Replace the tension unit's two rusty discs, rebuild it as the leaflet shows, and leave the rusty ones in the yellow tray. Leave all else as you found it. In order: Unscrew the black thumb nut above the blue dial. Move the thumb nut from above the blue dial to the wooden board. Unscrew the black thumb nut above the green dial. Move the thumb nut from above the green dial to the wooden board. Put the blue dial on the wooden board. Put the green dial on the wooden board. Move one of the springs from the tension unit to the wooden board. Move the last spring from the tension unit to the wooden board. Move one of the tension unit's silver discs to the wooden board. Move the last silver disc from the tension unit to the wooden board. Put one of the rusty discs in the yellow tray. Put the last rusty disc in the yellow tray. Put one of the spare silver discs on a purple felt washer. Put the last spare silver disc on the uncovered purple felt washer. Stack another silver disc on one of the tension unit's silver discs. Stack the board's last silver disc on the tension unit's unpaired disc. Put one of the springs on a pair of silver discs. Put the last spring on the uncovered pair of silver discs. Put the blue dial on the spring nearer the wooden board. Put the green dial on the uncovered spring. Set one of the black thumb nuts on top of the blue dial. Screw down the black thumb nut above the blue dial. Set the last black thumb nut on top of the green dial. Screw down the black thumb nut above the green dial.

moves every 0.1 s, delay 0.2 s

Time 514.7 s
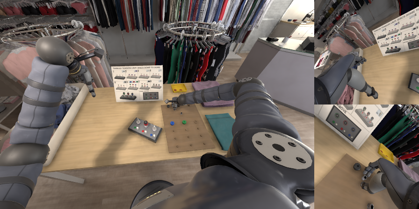C548 R536669388500600500491500600023t515528624i524566625m506565625r490540567l479539560e591571327 L425581343500600500547500412096t515512623i521394624m504394625r487393622l472396602e407585269

R500500500
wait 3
Rt500502500
R499501500t501506498i500497499m500498499r500500498l500500498
R499501501t500501500i500499500m500499500r500500499l500500499
Rt500504499i500498500m500498500r500500499
Rr500500497l501501498
Rt500500501r500500501l501500501
Rt500500501r500500501l500500501
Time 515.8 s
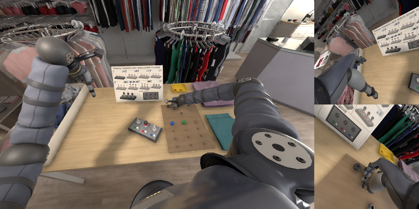C548 R536669388500600500491500600018t515531624i524564625m506564625r490540565l478539559e591571327 L425581343500600500547500412096t515512623i521394624m504394625r487393622l472396602e407585269

Rt500499500i500499500m500499500r500500502
Rt500503499i500498500m500498500
Rt500502500
Rt500503500i500496500m500496500
Rt500501500i500499500m500499500
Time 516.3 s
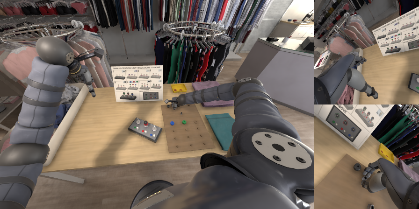C548 R536669388500600500491500600014t515533624i524562625m506562625r490540566l478539559e591571327 L425581343500600500547500412096t515512623i521394624m504394625r487393622l472396602e407585269

Rt500504499i500498499m500498499r500500498l501500498
Rt500504499i500498499m500498499r500500497
Rr500500497l501500497
Rr500500497
